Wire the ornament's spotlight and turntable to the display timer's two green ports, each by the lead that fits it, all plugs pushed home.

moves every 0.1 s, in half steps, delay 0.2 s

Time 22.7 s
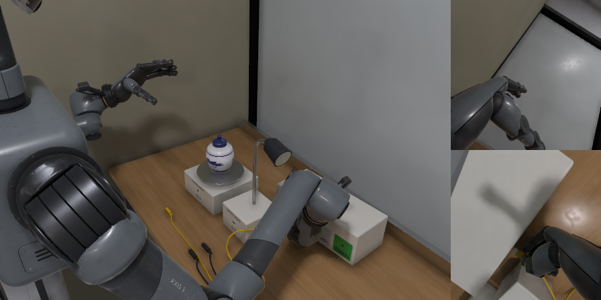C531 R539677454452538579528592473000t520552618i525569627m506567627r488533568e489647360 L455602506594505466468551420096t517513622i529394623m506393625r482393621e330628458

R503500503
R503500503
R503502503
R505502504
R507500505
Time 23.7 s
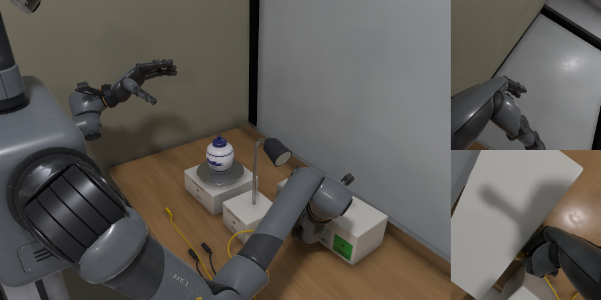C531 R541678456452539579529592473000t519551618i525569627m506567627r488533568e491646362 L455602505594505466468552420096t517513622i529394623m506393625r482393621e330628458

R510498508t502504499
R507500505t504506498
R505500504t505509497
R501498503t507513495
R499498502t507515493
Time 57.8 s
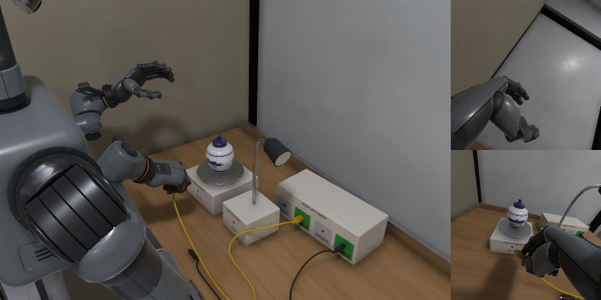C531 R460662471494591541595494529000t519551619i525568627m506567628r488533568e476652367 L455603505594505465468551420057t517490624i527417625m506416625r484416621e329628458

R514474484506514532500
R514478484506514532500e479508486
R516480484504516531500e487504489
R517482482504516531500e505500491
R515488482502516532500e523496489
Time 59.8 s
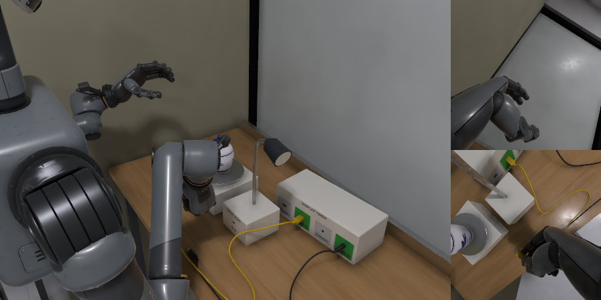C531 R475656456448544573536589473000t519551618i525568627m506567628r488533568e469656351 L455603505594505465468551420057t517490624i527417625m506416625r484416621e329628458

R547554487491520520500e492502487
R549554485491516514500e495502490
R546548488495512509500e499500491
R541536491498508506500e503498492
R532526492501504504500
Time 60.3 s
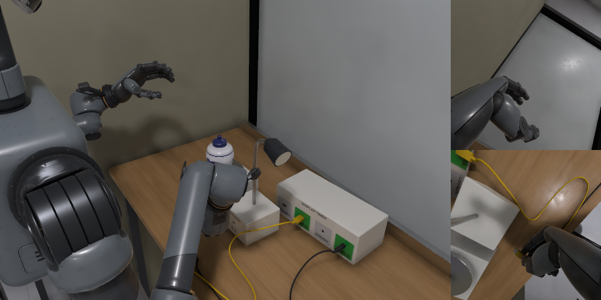C531 R485670452455541580511591460000t519552618i525568627m506567628r488533568e468656347 L455603505594505466468551420057t517490624i527417625m506416625r484416621e329628458

R521518495501502503500
R511508498
R503502499
hold
hold
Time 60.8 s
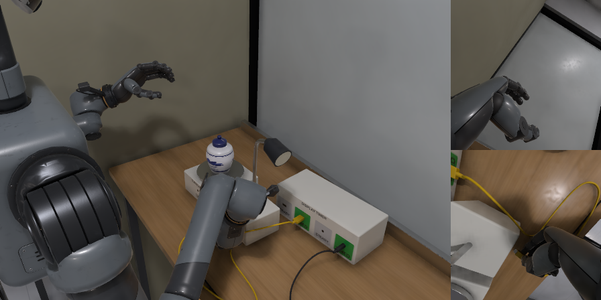C531 R493676450457539581506591459000t519552618i525568627m506567628r488533568e468656345 L455603505594505466468551420057t517490624i527417625m506416625r484416621e329628458

hold
hold
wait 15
R503502499504494495500
R504504499506488487500
R505504498507486486500
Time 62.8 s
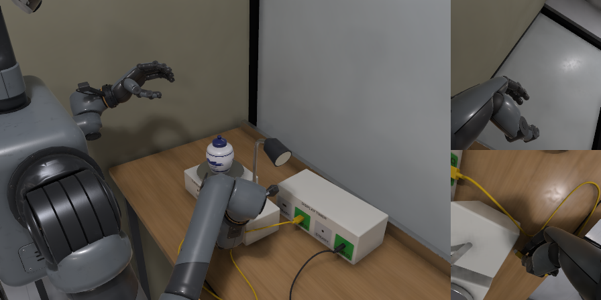C531 R493676450457539581507591460000t519552618i525568627m506567628r488533568e468656345 L455603505594505466468551420057t517490624i527417625m506416625r484416621e329628458

R504502499508486488500
R503502499506488489500
R504500499505492491500
R504500501505494493500
R504500501
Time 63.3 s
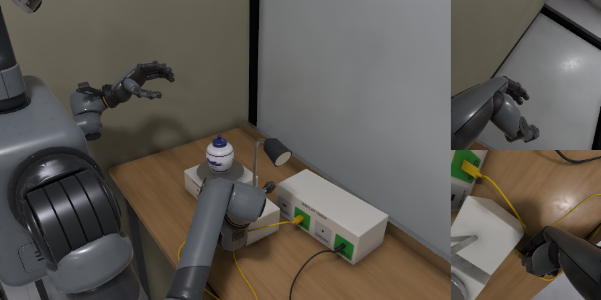C531 R494677450451540578522592467000t519552618i525568627m506567628r488533568e470655342 L455603505594505465468551420057t517490624i527417625m506416625r484416621e329628458

R505500504501498498500
R505500504
R505498504
R505496504
R505498504
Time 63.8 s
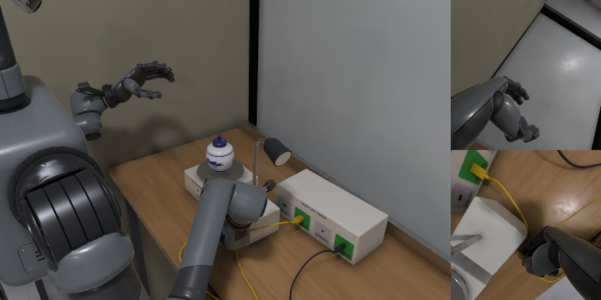C531 R495677451450540577525592469000t519552618i525568627m506567628r488533568e471655342 L455603505594505466468551420057t517490624i527417625m506416625r484416621e329628458

R506502502
R506502502
R507500505500502500500t502502499
R509500505t504504498
R511500506t505506497
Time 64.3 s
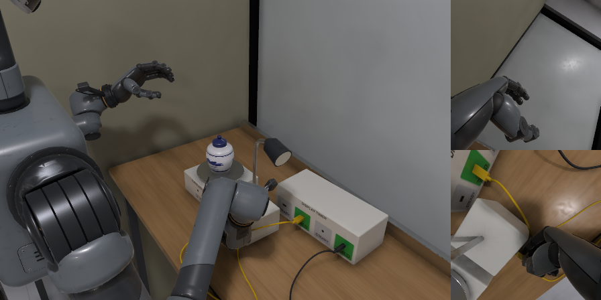C531 R496677451450540577525592469000t518552618i525568627m506567628r488533568e472655343 L455602505594505466468551420057t517490624i527417625m506416625r484416621e329628458

R514498509503502499500t507510495
R515498512t507514493
R513498511t508518491
R514498507
R511498504
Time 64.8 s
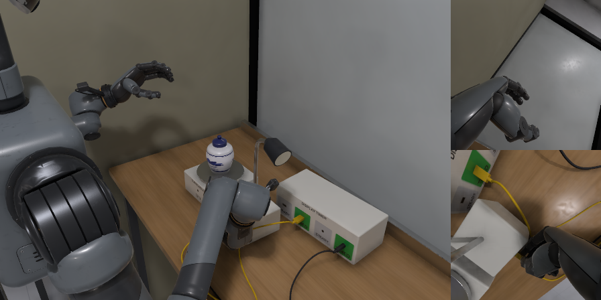C531 R497677452451539578525592469001t520549619i525566627m506566628r488533568e472655344 L455602505594505466468551420057t517490624i527417625m506416625r484416621e329628458

hold
R509500503
R508500501
hold
R508500501
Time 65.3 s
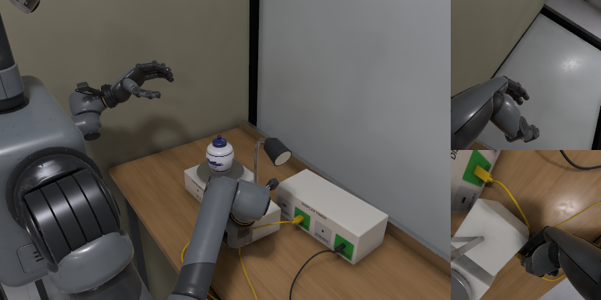C531 R497677452451539578525592469000t520550619i525567627m506566628r488533568e472655344 L455602505594505466468551420057t517490624i527417625m506416625r484416621e329628458

hold
hold
hold
hold
hold
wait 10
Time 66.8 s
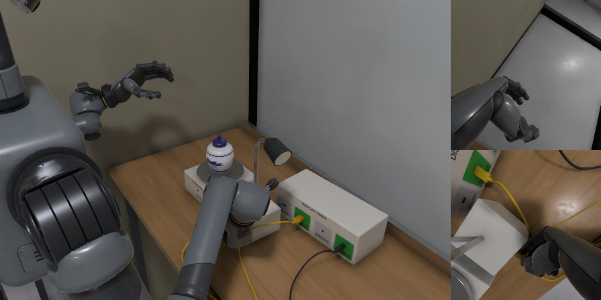C531 R497677452451539578525592470000t521550619i525567627m506566628r488533568e472655344 L455602505594505466468551420057t517490624i527417625m506416625r484416621e329628458

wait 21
R504500499 L506516496499504508500
R501500496 L509532486498508518500
R496502494 L511542481498512525500
R489502494 L508548475497514528500
R487500495500502500500 L504554476496514530500
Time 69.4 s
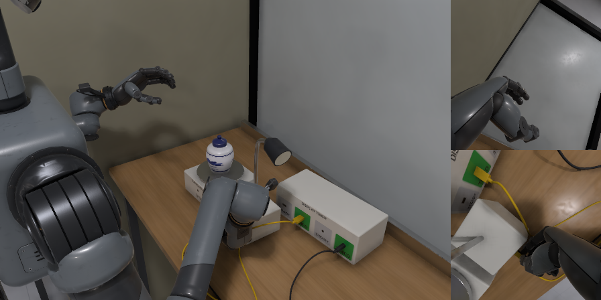C531 R496677451451539578525592470000t523551619i525569627m506565627r488533568e472655343 L456607503591513462460548422057t517490624i527417625m506416625r484416621e327624460

R487498495 L500552475496514530500
R488500498t493503497m500494498 L499546478497514527500
R492500499497500501500t491505496m500493498 L498538480499512521500
R498500499t491506495m500492498 L499520489498506512500
Rt493511493i499489497m500490497 L499506497
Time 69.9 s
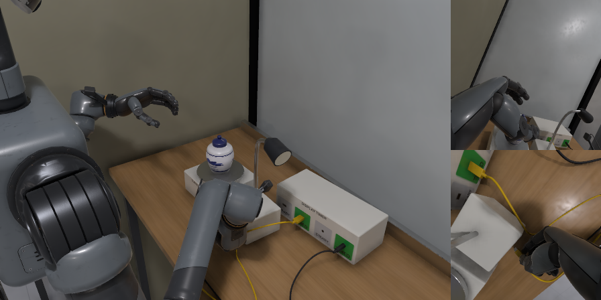C531 R493677450452539578525592469000t522550619i525568627m506563627r488533568e469655342 L456622496579535449439532427057t517490624i527417625m506416625r484416621e322605471

Rt498515493i499491498m500489496
Rt506515493i499492498m500494498
Rt511503501
Rt512505500
R496498501499498496500t512507498
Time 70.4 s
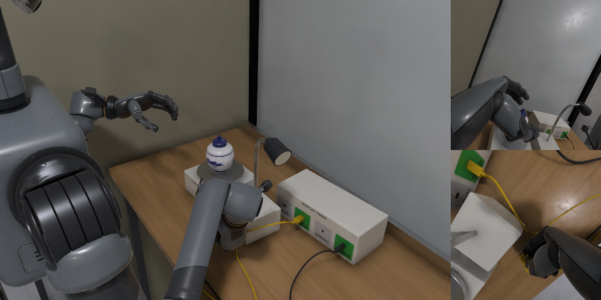C531 R493677450452540578524592468000t512552617i525563626m506560627r488533568e469655342 L456623495577537448437529428057t517490624i527417625m506416625r484416621e322601473

R491496501499494491500t512510496
R487492502497490484500t509510495
R482488504497486478500t503508495
R477486505498482474500t497503497
R473484505500480470500t494501499
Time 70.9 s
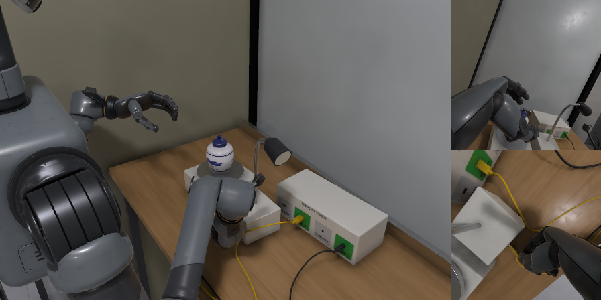C531 R491676451451544575532589468000t526553619i525561626m506554624r488533568e471655342 L456623495577537448437529428057t517490624i527417625m506416625r484416621e322601473

R471486505502480469500t495501499
R470486507502482469500
R470486509500482468500
R472488507498484468500e523492506
R476492509498484468500
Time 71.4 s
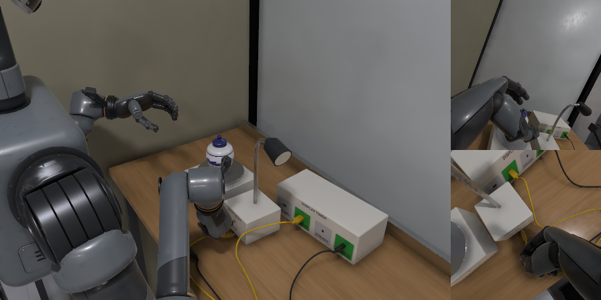C531 R483672452454560566563574477000t521551619i525561626m506554624r488533568e474654341 L456623495577537448437529428057t517490624i527417625m506416625r484416621e322601473

R476492509497484467500
R475494510495486466500
R476496513492488468500
R478498514490488467500
R479498512490488467500
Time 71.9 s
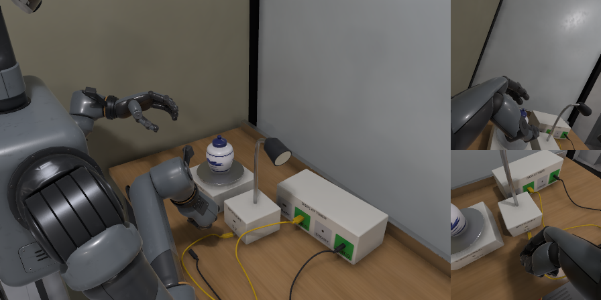C531 R477671454465574558584551485000t521551619i525561626m506554624r488533568e480652345 L456623495577537448437529428057t517490624i527417625m506416625r484416621e322601473

R481500512488488468500
R480502514488488468500e517490548
R480504514488490468500e515488549
R483504513486490468500
R484506516485488469500
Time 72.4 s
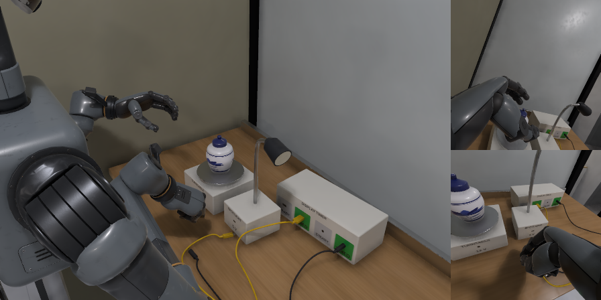C531 R472671458485588546597521492000t521551619i525561626m506554624r488533568e485650357 L456623495577537448437529428057t517490624i527417625m506416625r484416621e322601473

R484508516485488469500
R485508514483488469500
R485510514483488469500
R485514514483488471500
R485516514483488471500
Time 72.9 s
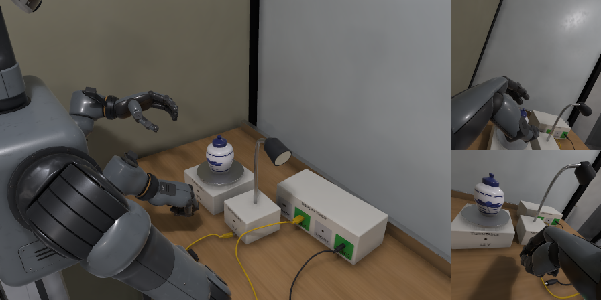C531 R469673461509594532599490502000t521551619i525561626m506554624r488533568e486647370 L456623495577537448437529428057t517490624i527417625m506416625r484416621e322601473

R484520516484488471500
R486522516484488471500e481496531
R489526513484488473500e481498525
R490530511487488476500e485498520
R493536508489490482500e480504508
